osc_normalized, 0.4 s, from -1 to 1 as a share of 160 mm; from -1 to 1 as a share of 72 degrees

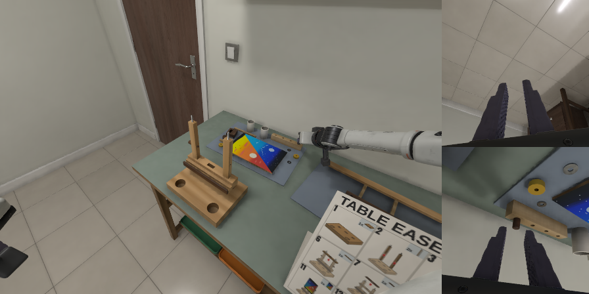R 635 -612 868, 68 -35 -65, 46 89 0, 28. L 386 307 1013, 27 36 -89, -92 36 -13, 24. Base. Head -20 40. Camera 150 -29 1380, 72 -26 -64, -34 -94 0

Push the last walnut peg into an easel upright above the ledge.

[0.087, -0.039, -0.072, -0.003, -0.006, 0.000, 0.56, 0.000, 0.000, 0.000, 0.000, 0.000, 0.000, 0.63, 0.000, 0.000, 0.000, 0.000, 0.000]
